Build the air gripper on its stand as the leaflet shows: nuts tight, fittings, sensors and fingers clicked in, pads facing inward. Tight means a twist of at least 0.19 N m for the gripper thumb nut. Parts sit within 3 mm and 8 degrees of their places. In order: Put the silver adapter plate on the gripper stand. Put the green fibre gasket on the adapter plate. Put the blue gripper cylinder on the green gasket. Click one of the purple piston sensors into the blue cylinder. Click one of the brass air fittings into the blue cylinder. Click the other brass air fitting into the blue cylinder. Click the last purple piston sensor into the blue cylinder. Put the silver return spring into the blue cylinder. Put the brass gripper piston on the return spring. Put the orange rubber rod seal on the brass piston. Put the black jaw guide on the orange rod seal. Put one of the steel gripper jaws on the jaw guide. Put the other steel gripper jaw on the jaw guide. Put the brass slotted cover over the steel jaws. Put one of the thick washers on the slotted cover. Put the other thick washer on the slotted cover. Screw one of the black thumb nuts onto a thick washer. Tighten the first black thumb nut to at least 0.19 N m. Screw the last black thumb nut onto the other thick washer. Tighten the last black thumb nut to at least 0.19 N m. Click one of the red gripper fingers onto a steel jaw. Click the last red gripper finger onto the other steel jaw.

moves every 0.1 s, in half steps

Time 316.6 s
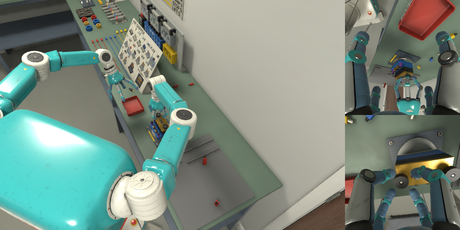C551 R486735444500600500464500407040t500474623i527500623m500527623r474500623e511667377 L440721467537590475486532594126t500573623i573500623m500427623r427500623e365654437

R501498498501390498500e498494505
R500498500501416498500
R498496499500458500500
hold
hold
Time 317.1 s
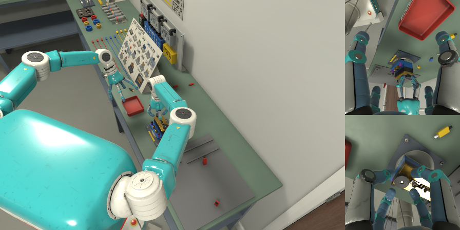C551 R486735444500600500523500403040t500474623i527500623m500527623r474500623e511666377 L440721467537590475486532594126t500573623i573500623m500427623r427500623e365654437

hold
R501500498t500508500i491500500m500492500r508500500
R501504498t500512500i488500500m500488500r512500500
Rt500512500i487500500m500488500r512500500
Rt500505500i493500500m500493500r507500500
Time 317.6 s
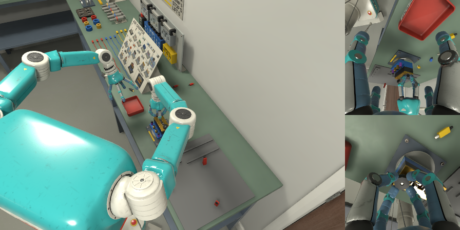C551 R486735444500600500523500403022t500482624i518500624m500517624r482500624e511667377 L440721467537590475486532594126t500573623i573500623m500427623r427500623e365654437

R499500497t500508495i489500493m500491494r510500493
R500502496500508500500t500518488i475500482m500476483r525500482
R499502497500546500500t500527480i464500469m500466471r535500469
R499498497500586500500i466500472m500468474r534500472
R500498496500606500500t500525482r533500473
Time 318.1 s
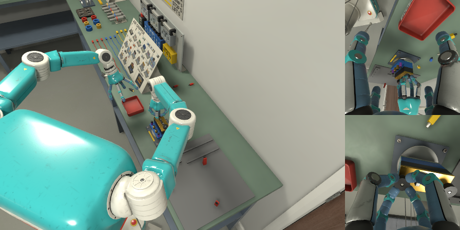C551 R486736444500600501479501402019t500483622i516500622m500515621r484500621e510668377 L440721467537590475486532594126t500573623i573500623m500427623r427500623e365654437

R500498496500610500500r533500474e500500500
R500496496499610502500
R499496497499610502500
R500496496500612500500
R500496496500612500500
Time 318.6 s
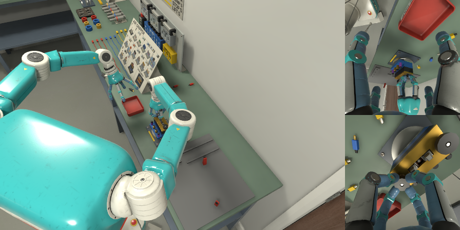C551 R486736444500600501405500468019t500483622i516500621m500515621r484500622e510669377 L440721467537590475486532594126t500573623i573500623m500427623r427500623e365654437

R500496496500610500500e503498499
R500496496500610500500
R500496496500610500500
R500496496499610502500
R500496496499610502500
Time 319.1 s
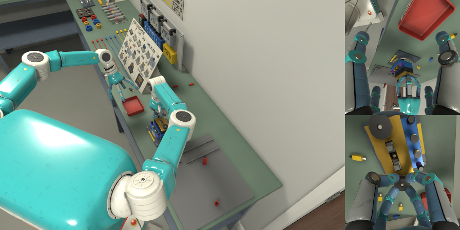C551 R486736444500600500424500565019t500484621i516500621m500516621r484500621e510670377 L440721467537590475486532594126t500573623i573500623m500427623r427500623e365655437

R501496494500612500500
R499496493500612500500
R499494493500610500500e500504500
R498494495500608500500
R498494495499610502500
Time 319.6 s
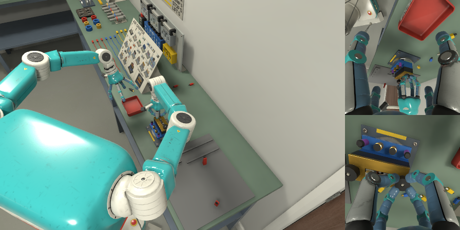C551 R486736444500600500517500599019t500484621i516500621m500516621r484500621e510671376 L440721467537590475486532594126t500573623i573500623m500427623r427500623e365654437

R498494495499610502500e498504499
R499496493500610500500
R499496493500612500500
R499496493500612500500
R498496495500610500500e498504499
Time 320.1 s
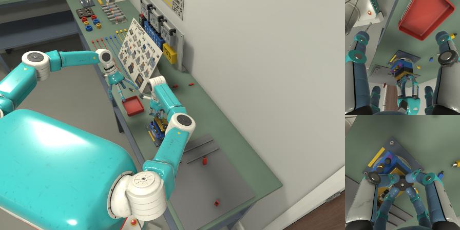C551 R486736444500600500593500536019t500484621i516500622m500516621r484500621e509673376 L440721467537590475486532594126t500573623i573500623m500427623r427500623e365654437

R498496495500610500500
R498496495502610501500
R498496495502610501500
R498496495499612502500
R498496495499604502500e497504501
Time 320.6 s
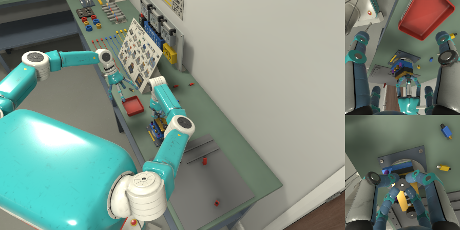C551 R486736444500600500579500439019t500484621i516500622m500515621r484500621e509676375 L440721467537590475486532594126t500573623i573500623m500427623r427500623e365654437

R497496497500566500500
hold
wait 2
Rt500513493i481500489m500482489r519500489
R498494495t500499500i499500500m500499500r501500500
Rt500499500i501500500m500501500r499500500
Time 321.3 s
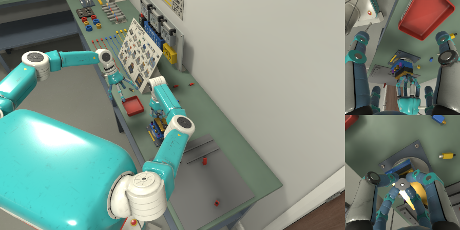C551 R486736444500600500566500425021t500482622i518500622m500516621r484500622e509675375 L440721467537590475486532594126t500573623i573500623m500427623r427500623e365654437

Rt500498500i502500500m500502500r497500500
Rt500498500i502500500m500503500r497500500
Rt500495500i505500500m500507500r493500500
R498496499t500494501i507500500m500507501r493500501
Rm500506501r494500501
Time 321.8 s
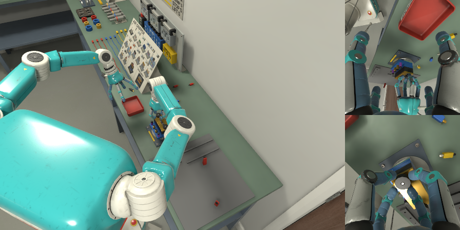C551 R486736444500600500566500425032t500476622i523500623m500521621r477500622e509675375 L440721467537590475486532594126t500573623i573500623m500427623r427500623e365654437

Rm500506502
Ri501500500m500507502
R501496498m500507502
R502492496m500508502r499500500
R502492496500476500500
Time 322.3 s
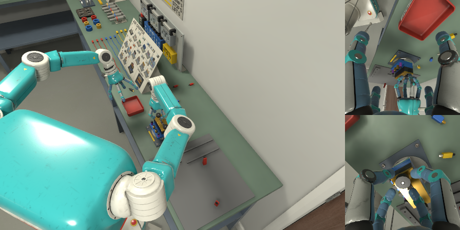C551 R486735444500600500567500426040t500474623i527500623m500527623r474500623e509675375 L440721467537590475486532594126t500573623i573500623m500427623r427500623e365654437

R501494498500432500500m500507502
R498496499500400500500m500501500
R499496497500390500500m500497499
R499496497500388500500
R499496497500388500500e504490502
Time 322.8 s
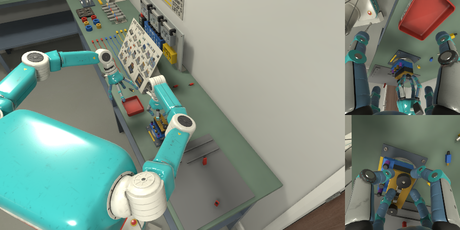C551 R485735444500600500599500511041t500474623i527500623m500528623r474500623e509674376 L440721467537590475486532594126t500573623i573500623m500427623r427500623e365654437

R499498497501390498500
R499496497500390500500m500499500
R500496500500388500500
R500498500500388500500e501488503
R499498497500390500500
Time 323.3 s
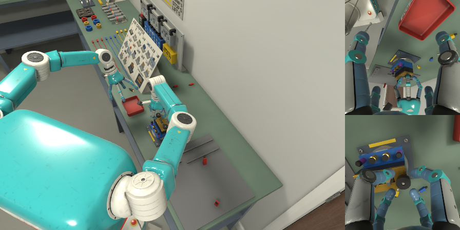C551 R486735444500600500540500591040t500474623i527500623m500527623r473500623e510671376 L440721467537590475486532594126t500573623i573500623m500427623r427500623e365654437

R499496497500390500500
R499496497500390500500
R501498498500390500500
R500498500500388500500
R500498500501388498500e498492504
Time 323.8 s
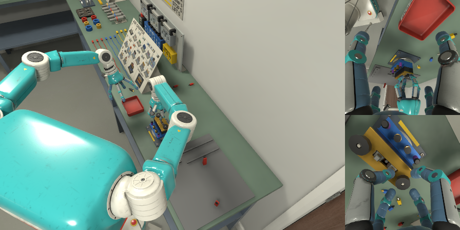C551 R486735444500600500441500581040t500474623i527500623m500527623r473500623e510670376 L440721467537590475486532594126t500573623i573500623m500427623r427500623e365654437

R499496497501388498500
R500496496500390500500t500499500
R500496496500390500500
R499496497500388500500
R498496499500388500500e498490504
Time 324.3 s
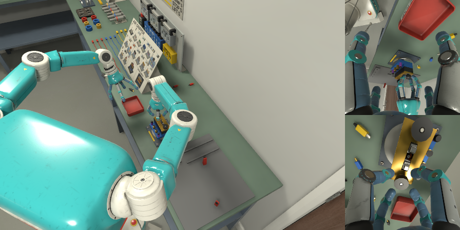C551 R486735444500600500401500490041t500473623i527500623m500527623r473500623e511669377 L440721467537590475486532594126t500573623i573500623m500427623r427500623e365654437

R498496499501390498500
R501496498501390498500
R499498497500388500500
R498498499500414500500
R498498499500458500500
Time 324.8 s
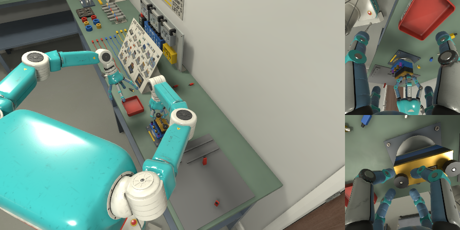C551 R486735444500600500446500416041t500473623i527500623m500527623r473500623e511667377 L440721467537590475486532594126t500573623i573500623m500427623r427500623e365654437

hold
hold
R501502498t500504500i497500500m500496500r503500500
R501506498t500512500i489500500m500488500r511500500
Rt500512500r511500500
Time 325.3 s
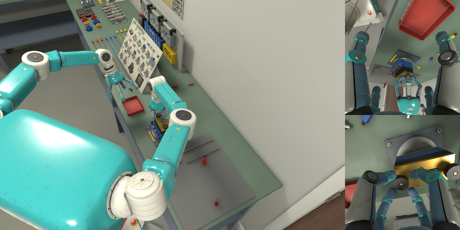C551 R486736444500600500447500415028t500480623i521500623m500521623r479500623e511668377 L440721467537590475486532594126t500573623i573500623m500427623r427500623e365654437

Rt500512500i489500500m500488500r512500500
R499498497t500505497i494500497m500493497r507500497
R500498496500506500500t500516490i481500488m500479486r522500486
R500500496500538500500t500526481i469500475m500467473r534500473
R499496497500574500500t500528480i468500474m500466472r536500470e500498500
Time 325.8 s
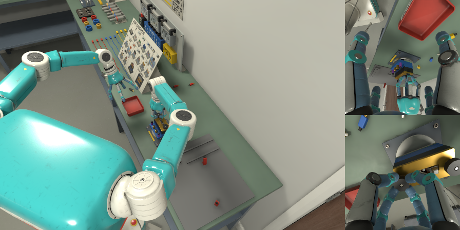C551 R486736444500600500432500427019t500483623i515500621m500515622r483500622e511669377 L440721467537590475486532594126t500573623i573500623m500427623r427500623e365654437

R499496497500590500500m500467473
R499494497500588500500i469500476r535500472
R500494496500556500500r534500473
hold
hold
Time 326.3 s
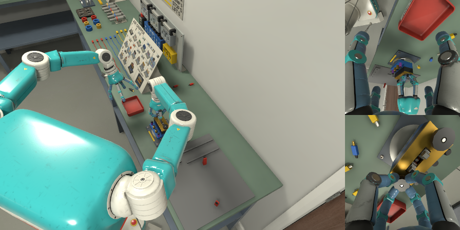C551 R486737444500600501405500468019t500483622i515500621m500515622r483500622e511669377 L440721467537590475486532594126t500573623i573500623m500427623r427500623e365654437

R500494496500502500500
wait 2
R500494496500548500500
R500494496500594500500
R500492496500610500500e499498502
R500492496499604502500e502496501
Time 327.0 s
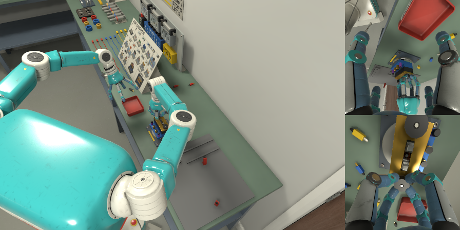C551 R486736444500600501402500521018t500484622i515500621m500515622r483500622e510669377 L440721467537590475486532594126t500573623i573500623m500427623r427500623e365654437

R500492496500568500500
R500492496500528500500
hold
hold
R501492494500548500500
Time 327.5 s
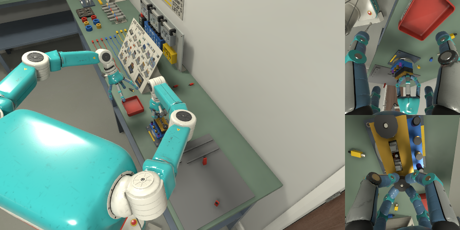C551 R486736444500600501413500549018t500484622i515500621m500515622r483500622e510669377 L440721467537590475486532594126t500573623i573500623m500427623r427500623e365654437

R501494494500594500500
R502494495499612502500i470499477m499467473r535499472
R502494495499608502500
R502494495500570500500t500525482i469499477m499466472r535499472
R502494495498528499500
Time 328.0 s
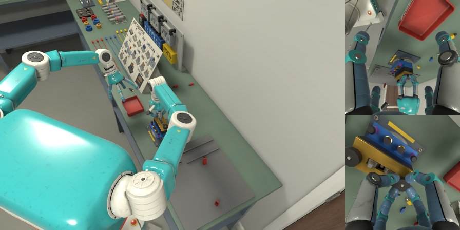C551 R486737444500600501475499597019t500484622i515500621m500516622r483500622e510671376 L440721467537590475486532594126t500573623i573500623m500427623r427500623e365654437

hold
hold
R502494495500546500500
R502494495500582500500e503498499
R502494495500564500500
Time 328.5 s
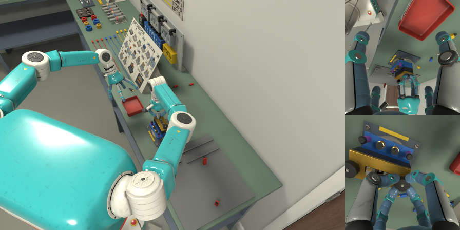C551 R486737444500600500504500600019t500485622i516500621m500517622r483500622e510671376 L440721467537590475486532594126t500573623i573500623m500427623r427500623e365654437

hold
R505494498t500521485i471500477m499463471r536500470
hold
Rt500516490i477500485m499470480r530500480
Rt500506497i491500496m500488495r512500495
R505494498t500499500i501500500m500501500r499500500
R505494498t500498500i502500500m500502500r499500500
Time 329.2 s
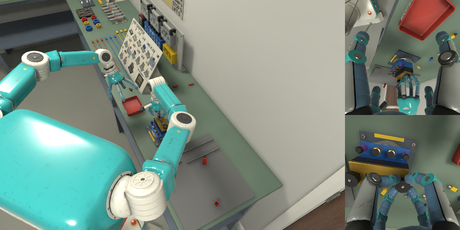C551 R485736444500600501515499599021t500486621i515500621m500520623r481500623e510671376 L440721467537590475486532594126t500573623i573500623m500427623r427500623e365654437

Rt500497500i503500500m500502500r498500500
Rr498500500
Rt500498500i501500499m500501499
hold
Ri499500499
hold
R498494499i498500499
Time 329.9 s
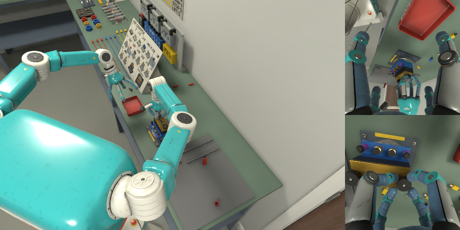C551 R486736444500600500516500599028t500482621i519500621m500523622r478500623e510671376 L440721467537590475486532594126t500573623i573500623m500427623r427500623e365654437

R498486499
R499478497
R499472497
R498472499t500497501i503500501r499500500
R498480499t500496502i505500502m500500501
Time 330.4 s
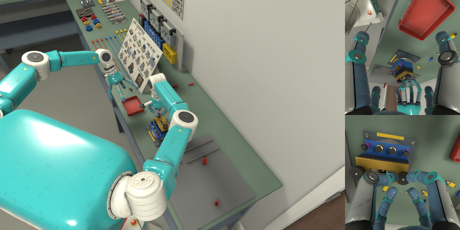C551 R486731444500600501516499599028t500482621i518500621m500523622r478500623e512669376 L440721467537590475486532594126t500573623i573500623m500427623r427500623e365654437

Rt500496502i505500502r499500500
Rt500497501r499500500
Ri502500501
Rt500498500i502500501m500501500r499500501
Rt500492503i512500503m500507502r488500503
Rt500477505i534500504m500523504r466500504
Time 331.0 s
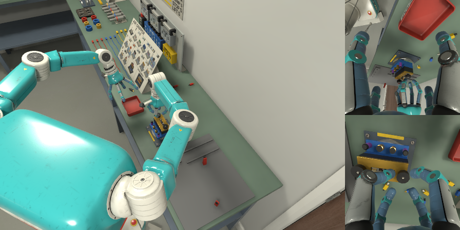C551 R486730444500600500516500599042t500472625i529500625m500527624r471500625e512668376 L440721467537590475486532594126t500573623i573500623m500427623r427500623e365654437

Rt500465503i555500496m500539502r445500496
Rt500462498i558500484m500541498r442500484
Rt500474496i541500482r460500482
Rt500485496r480500488
Ri510500492r490500492
